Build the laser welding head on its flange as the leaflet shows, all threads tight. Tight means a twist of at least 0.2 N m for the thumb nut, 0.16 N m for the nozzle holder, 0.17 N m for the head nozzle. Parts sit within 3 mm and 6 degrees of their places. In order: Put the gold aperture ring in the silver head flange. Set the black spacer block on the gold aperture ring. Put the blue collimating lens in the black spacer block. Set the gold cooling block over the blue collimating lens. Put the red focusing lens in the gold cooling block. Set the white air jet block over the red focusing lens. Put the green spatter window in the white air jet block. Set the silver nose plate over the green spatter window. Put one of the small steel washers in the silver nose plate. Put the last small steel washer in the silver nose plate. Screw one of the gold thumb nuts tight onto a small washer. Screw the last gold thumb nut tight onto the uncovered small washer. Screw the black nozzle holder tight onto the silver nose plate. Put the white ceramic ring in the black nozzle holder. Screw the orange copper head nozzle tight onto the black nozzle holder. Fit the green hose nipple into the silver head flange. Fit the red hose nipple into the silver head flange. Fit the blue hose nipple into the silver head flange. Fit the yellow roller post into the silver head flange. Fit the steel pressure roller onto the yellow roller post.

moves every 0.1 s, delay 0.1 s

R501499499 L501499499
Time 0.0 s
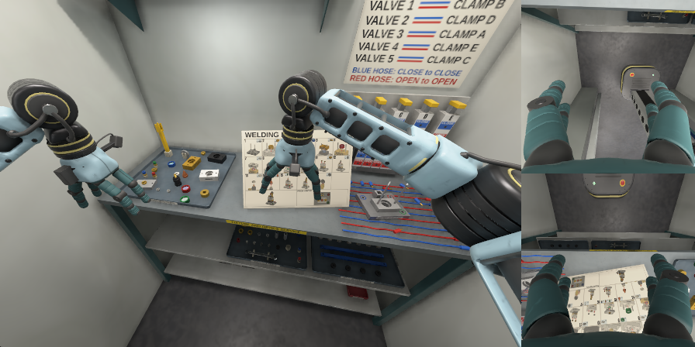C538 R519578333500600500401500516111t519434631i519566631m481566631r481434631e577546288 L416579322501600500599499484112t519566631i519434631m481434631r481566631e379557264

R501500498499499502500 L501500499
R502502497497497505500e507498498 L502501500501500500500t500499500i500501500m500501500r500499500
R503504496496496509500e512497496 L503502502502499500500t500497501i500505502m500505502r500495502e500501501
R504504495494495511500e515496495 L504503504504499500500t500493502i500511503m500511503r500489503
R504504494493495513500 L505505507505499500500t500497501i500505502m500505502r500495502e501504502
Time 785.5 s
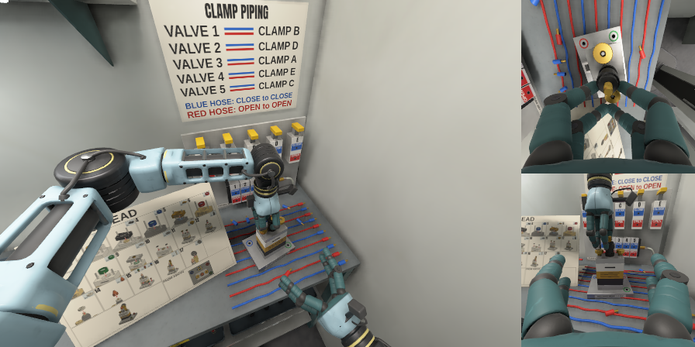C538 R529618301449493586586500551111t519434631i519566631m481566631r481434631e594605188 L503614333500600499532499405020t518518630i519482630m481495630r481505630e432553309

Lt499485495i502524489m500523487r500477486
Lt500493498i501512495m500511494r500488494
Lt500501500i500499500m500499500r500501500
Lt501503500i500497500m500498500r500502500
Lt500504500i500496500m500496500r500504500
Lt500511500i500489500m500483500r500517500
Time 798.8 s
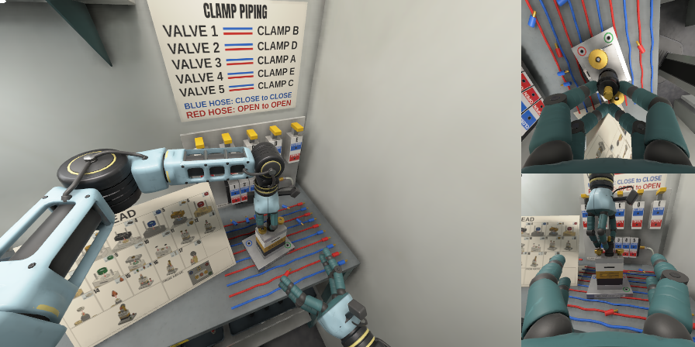C538 R529618301449493586586500551111t519434631i519566631m481566631r481434631e593605187 L504614334500600499506499400023t519519630i519481630m481496630r481505630e432553309

hold
L501499500
L501499499501502500500
hold
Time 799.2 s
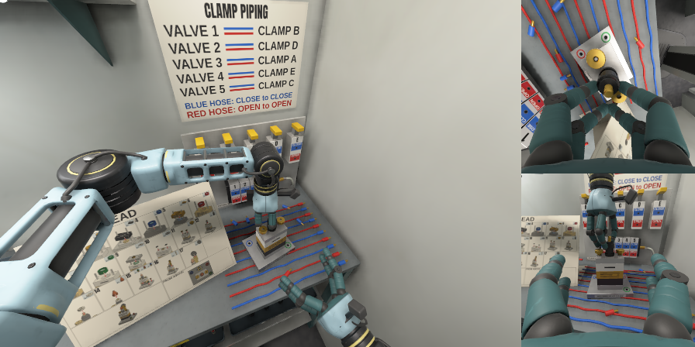C538 R529618301449493586586500551111t519434631i519566631m481566631r481434631e593605187 L504614335500600499501499400022t519519630i519481630m481496630r481505630e432554309

hold
L502499499500500500500
hold
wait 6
L502498500500506500500
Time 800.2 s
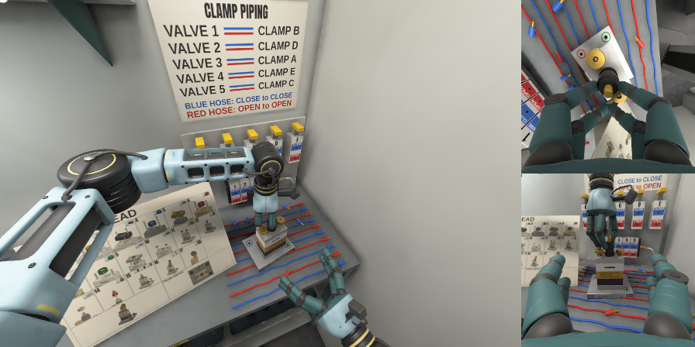C538 R529618301449493586586500551111t519434631i519566631m481566631r481434631e594605187 L504614335500600499501499400022t519519630i519481630m481496630r481505630e433554309

L502498502500512500500
L502498502500517500500
L502498502500518499500
L502498501500514499500
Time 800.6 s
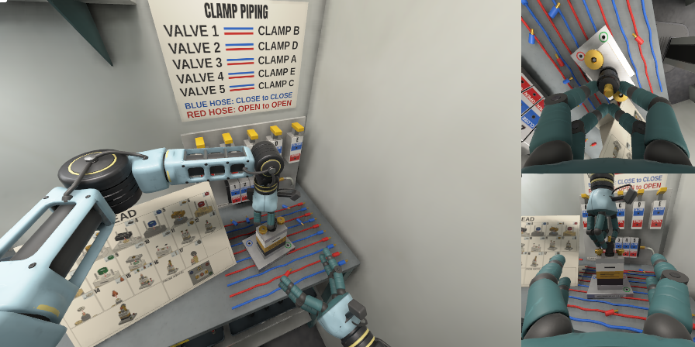C538 R529618301449493586586500551111t519434631i519566631m481566631r481434631e594605187 L503614336500600499485499401021t519519630i519482630m481496630r481505630e433554309

hold
hold
hold
hold
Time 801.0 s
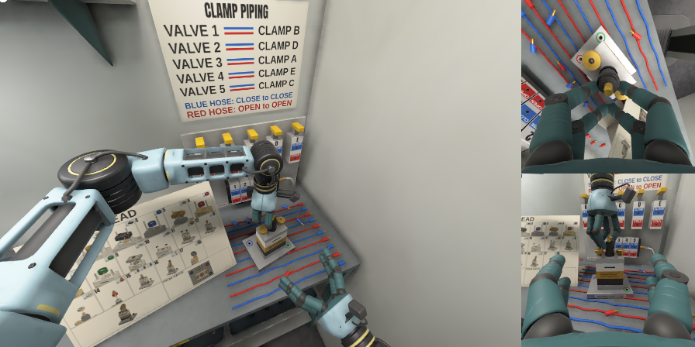C538 R529618301449493586586500551111t519434631i519566631m481566631r481434631e594605187 L503614336500600499480499402022t519520630i519482630m481495631r481506631e433554309

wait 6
Lt500489497i500517493m500517491r500483491
Lt500499499i500502499m500502499r500498499
Lt500502500i500498500m500498500r500502500
L503497498t500504500i500496500m500496500r500504500
L503495498t500509500i500491500m500487500r500513500
L501491498t499512500i500488500m500480500r500519500
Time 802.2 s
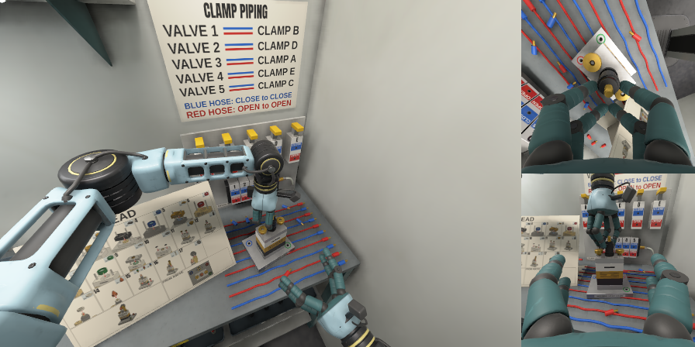C538 R529618301449493586586500551111t519434631i519566631m481566631r481434631e593605187 L504613336500600499480499402035t519527630i519475631m481488631r481514631e432554309

L499486499t499507500i500492500m500482500r500517500
L498479499t500500501i500499501
L499472499t500496501
L499468498500499500500i500503500
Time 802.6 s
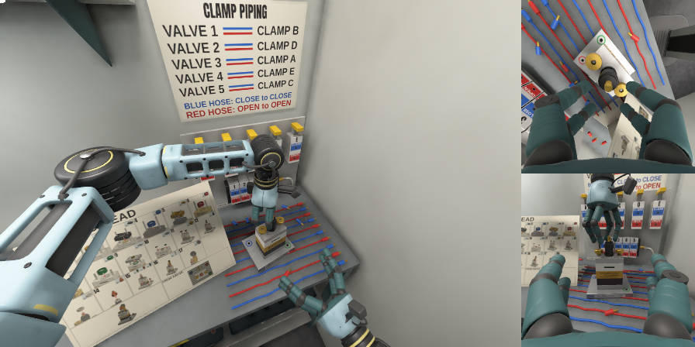C538 R529618301449493586586500551111t519434631i519566631m481566631r481434631e593605187 L504608336500600499480499402043t519530631i519471631m481473631r481527631e432551309

L495469492500494501500
L490474486500489500500i500500499m500499500r500501500
L484480478500484500500
L480485474500481500500i500499500
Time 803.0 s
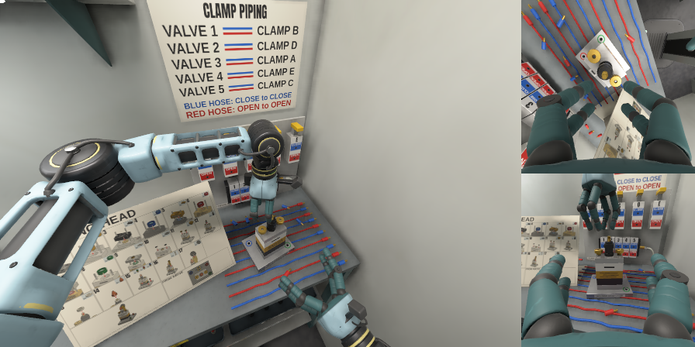C538 R529618301449493586586500551111t519434631i519566631m481566631r481434631e593605187 L501599332501600500491500400040t519528631i519472631m481472631r481528631e429548308

L478487471500478500500
L478488470500477500500t500501500m500499500r500501500
L478489470499477500500e476491491
L479490471499479501500
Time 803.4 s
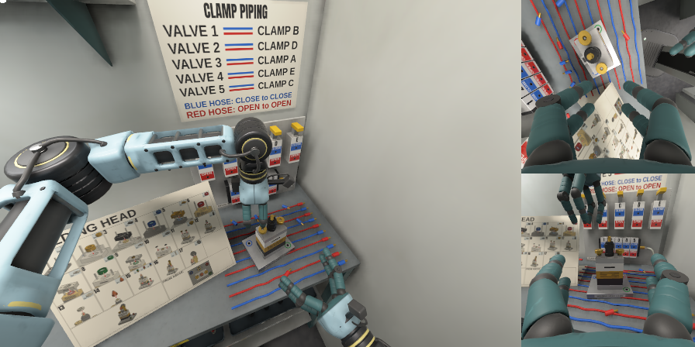C538 R529618301449493586586500551111t519434631i519566631m481566631r481434631e593605187 L495596324501600500512500401041t519528631i519471631m481472631r481528631e421546305

L482491474499481501500
L485492477499484501500
L488494482499487500500
L491495486499490500500
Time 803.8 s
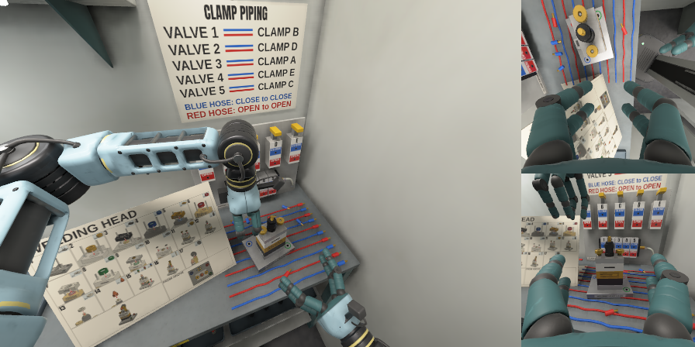C538 R529618301449493586586500551111t519434631i519566631m481566631r481434631e593605188 L490594316501600500532500405041t519529631i519471631m481471631r481529631e415544303

L494497491
hold
hold
hold
